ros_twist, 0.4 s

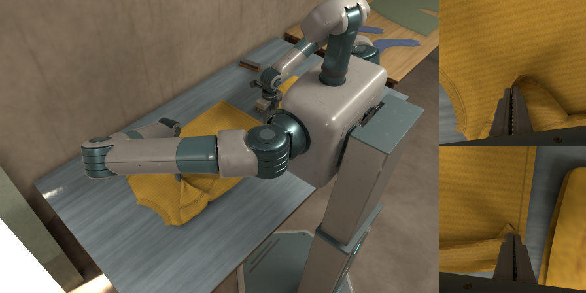R 422 -261 40, 0 0 -100, -6 -100 0, 2. L 486 225 59, -5 0 -100, -4 -100 0, 3. Base. Camera -262 748 1185, 48 -49 -73, -74 -68 -3

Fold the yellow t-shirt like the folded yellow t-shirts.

right_twist: {linear: {x: 0.010, y: -0.002, z: -0.021}, angular: {x: 0.00, y: 0.01, z: -0.02}}
right_gripper: {position: 0.000}
left_twist: {linear: {x: 0.025, y: 0.003, z: -0.048}, angular: {x: 0.00, y: -0.07, z: -0.01}}
left_gripper: {position: 0.003}
cmd_vel: {linear: {x: 0.000, y: 0.000}, angular: {z: 0.000}}
